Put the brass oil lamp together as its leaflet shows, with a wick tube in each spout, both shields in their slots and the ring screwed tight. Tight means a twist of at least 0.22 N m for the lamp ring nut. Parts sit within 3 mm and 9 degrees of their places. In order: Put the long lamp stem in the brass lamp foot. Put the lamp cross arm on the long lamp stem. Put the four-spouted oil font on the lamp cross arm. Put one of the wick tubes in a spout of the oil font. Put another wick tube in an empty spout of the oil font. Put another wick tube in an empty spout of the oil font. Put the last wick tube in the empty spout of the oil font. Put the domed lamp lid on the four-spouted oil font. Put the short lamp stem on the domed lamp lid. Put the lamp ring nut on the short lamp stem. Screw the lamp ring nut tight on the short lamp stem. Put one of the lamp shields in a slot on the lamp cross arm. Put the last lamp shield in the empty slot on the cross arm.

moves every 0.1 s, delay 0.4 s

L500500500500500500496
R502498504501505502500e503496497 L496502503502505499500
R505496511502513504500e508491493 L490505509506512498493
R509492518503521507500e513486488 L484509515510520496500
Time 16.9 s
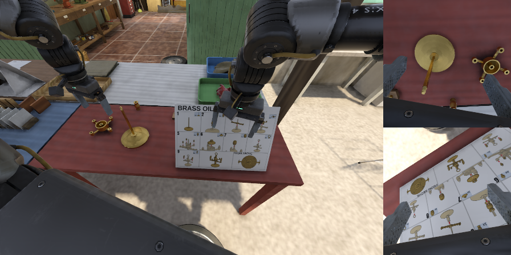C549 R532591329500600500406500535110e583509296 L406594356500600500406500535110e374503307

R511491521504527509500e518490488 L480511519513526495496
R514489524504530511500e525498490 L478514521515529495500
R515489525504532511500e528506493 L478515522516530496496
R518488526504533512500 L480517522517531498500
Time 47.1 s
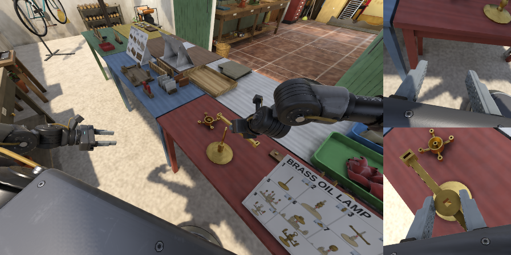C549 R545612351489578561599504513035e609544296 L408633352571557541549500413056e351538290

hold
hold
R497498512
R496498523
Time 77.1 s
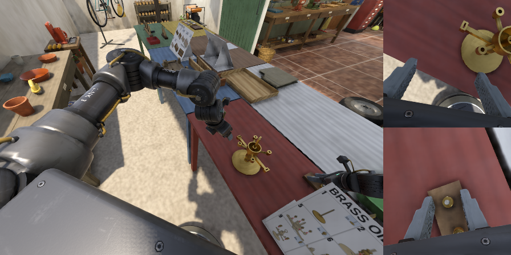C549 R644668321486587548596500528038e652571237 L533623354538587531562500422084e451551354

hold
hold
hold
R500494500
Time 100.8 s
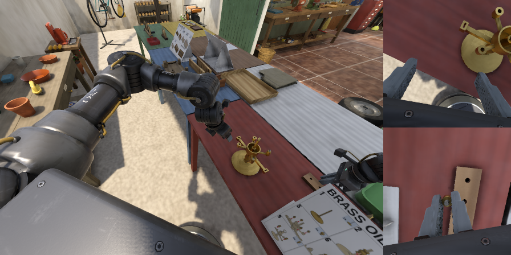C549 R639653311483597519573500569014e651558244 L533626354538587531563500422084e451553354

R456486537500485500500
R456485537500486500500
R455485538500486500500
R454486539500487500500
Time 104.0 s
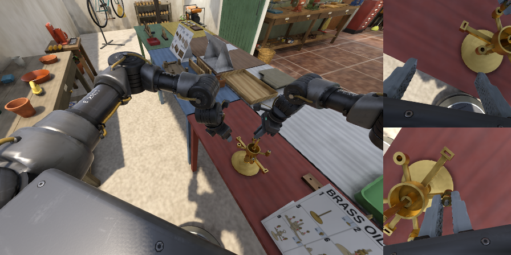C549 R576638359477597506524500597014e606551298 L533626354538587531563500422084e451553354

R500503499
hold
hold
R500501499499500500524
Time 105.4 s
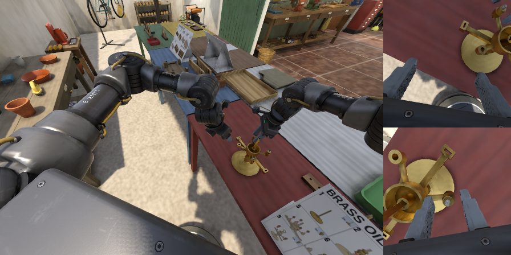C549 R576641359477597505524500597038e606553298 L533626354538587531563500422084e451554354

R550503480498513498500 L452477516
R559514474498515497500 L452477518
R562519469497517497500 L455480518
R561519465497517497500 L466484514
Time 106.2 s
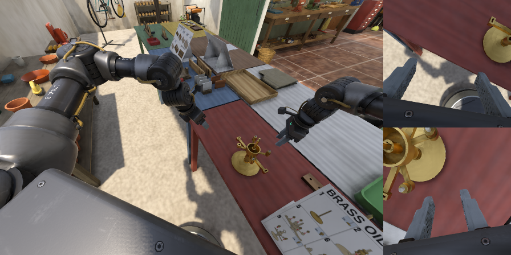C549 R602636349482598507544502590038e624549286 L505613363538587531562500422084e420546352

R548518452497517497500
R545518450497517496500
R543519446497518496500
R541520444496517496500
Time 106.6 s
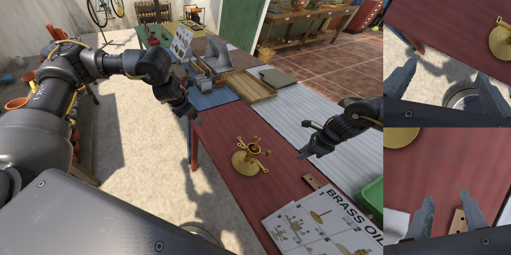C549 R624643333488599506564503576038e637552272 L501611365538587531562500422084e415545351

R538522444497517497500
R534523447497515497500
R529522451497514497500
R521516464498511497500
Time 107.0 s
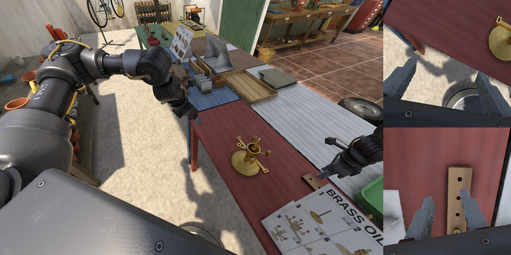C549 R642650314494600504580502560038e647556256 L501611365538587531562500422084e415545351

R510508481e503500487
hold
hold
hold
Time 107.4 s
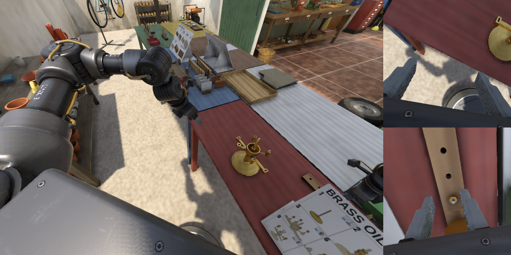C549 R655659294499600501591501541038e652559240 L501611365538587531562500422084e414545351

R500510501
R501520502
R501524502
R501520503
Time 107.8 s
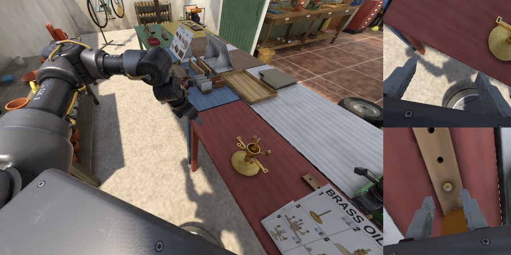C549 R658661289500600500593500536038e653560237 L501612365538587531563500422084e415545351

R500515502500500500500
R499512500
R500507499
hold
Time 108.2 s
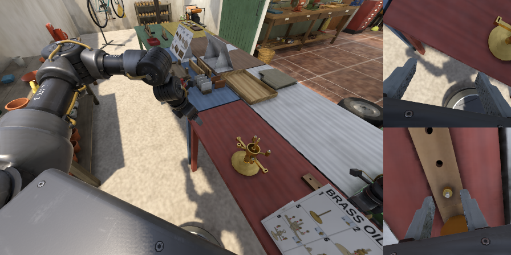C549 R658667290500600500593500537038e652563240 L501611365538587531563500422084e415545351

hold
R500499500500500500462
hold
hold
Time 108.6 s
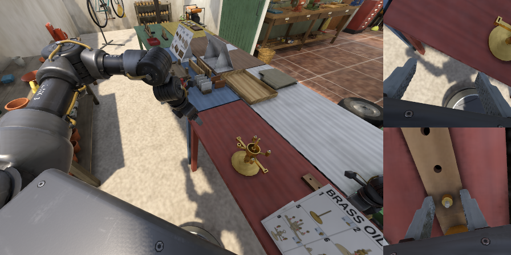C549 R658672290500600500593500537038e651566241 L501612365538587531563500422084e415545351

R500500500
hold
hold
hold
hold
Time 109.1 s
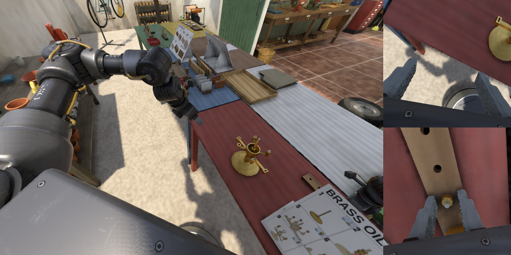C549 R658672290500600500593500537024e651566241 L501612365538587531563500422084e415545351

R500494500
R499487500
R499478501
R499472502500499500500
R497463505500498500500
R494456508499496500500
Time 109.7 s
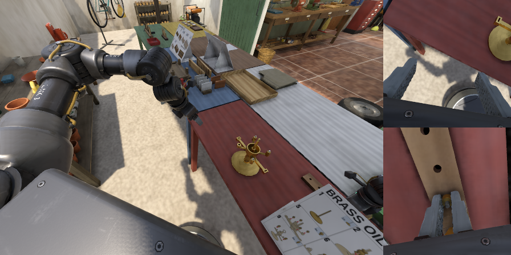C549 R658672290500600500593500537013e651566241 L501612365538587531563500422084e415545351

R490449512499495500500
R487445516499493500500e500471507
R485442519500492500500e496462512
R483441520500492501500e493455516
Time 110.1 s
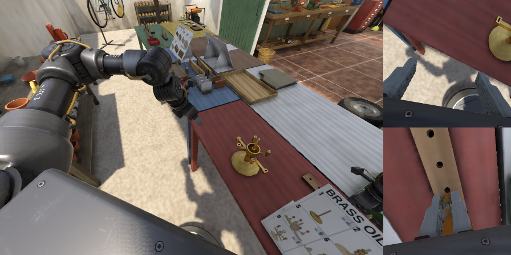C549 R658661291500600500593500538013e653560239 L501611365538587531563500422084e415545351

R483442520500492501500e491453516
R483443518499491500500e489457515
R482443518499490500500e486456515
R480444519499490500500e484457516
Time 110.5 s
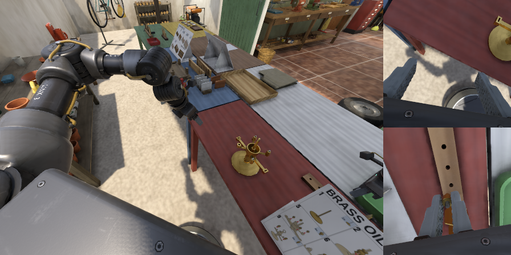C549 R654643295500600500590500544013e653549240 L501611365538587531563500422084e415545351

R478446520500490500500e480456517
R475447524500489500500e477457519
R470454526500489500500e475464523
R464460530500489500500e471467528
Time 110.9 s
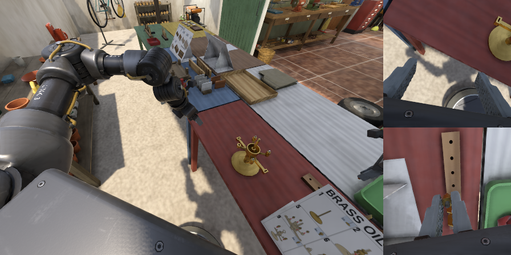C549 R647619304500600500583500556013e649532246 L501612365538587531563500422084e415545351

R459474533499489500500e468474532
R455486536500488500500e467482536
R452496536500488501500
R449499535500489501500
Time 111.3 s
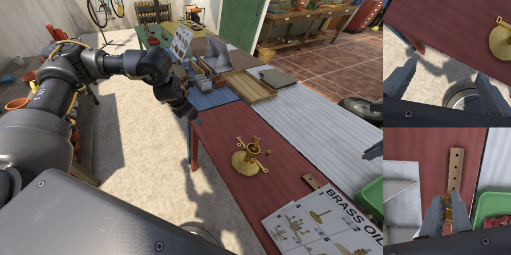C549 R637598312500600500574500567013e640516253 L501611365538587531563500422084e415545351

R447500531500489500500
R445501528500489500500
R444503526501489500500
R445508525500490501500
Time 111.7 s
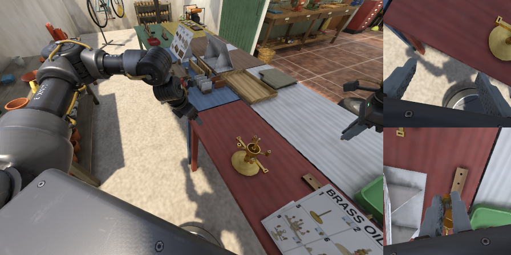C549 R620591325500600499563500578013e628508266 L501611365538587531563500422084e415545351

R446518522500490501500
R449529519500490500500
R453539515501490500500
R457544511501491500500
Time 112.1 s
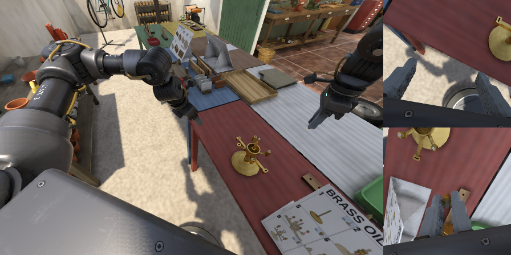C549 R599592337500600499551501586013e615508279 L501611365538587531563500422084e415545351

R462547508501492501500
R464549508500492501500
R468550507500493501500
R471549506500494500500
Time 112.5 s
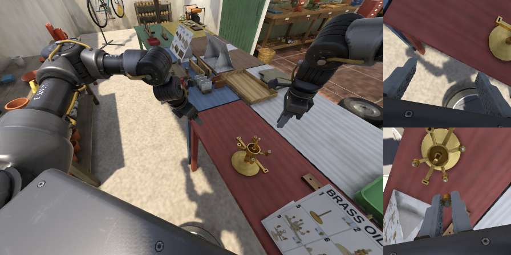C549 R579601344501600499539501592013e604513290 L501611365538587531563500422084e415545351

R477545503501495500500
R483538501501496500500
R491524499
hold
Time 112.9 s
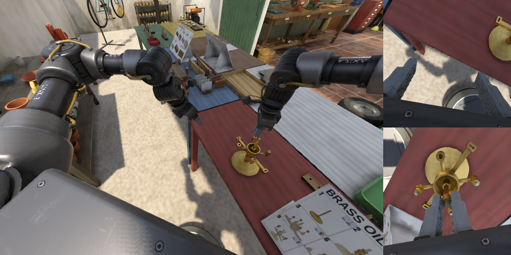C549 R565620347500600499529501596013e595526299 L501611365538587531563500422084e415545351

hold
hold
hold
hold
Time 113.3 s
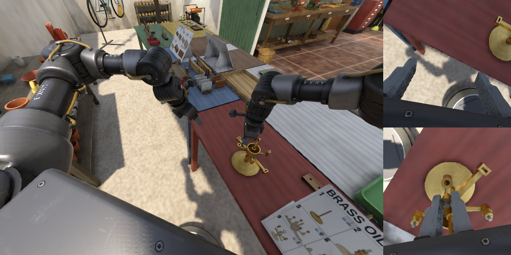C549 R558635348500600499524501597013e590536303 L501611365538587531563500422084e415545351

hold
R501500500
hold
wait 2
R499499500
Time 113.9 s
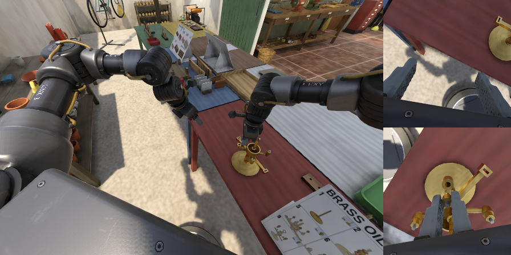C549 R558635348500600499524501597013e590537303 L501611365538587531563500422084e415545351

R498499501
R496499502
R495500502
R495500502
R495500503
R496501502
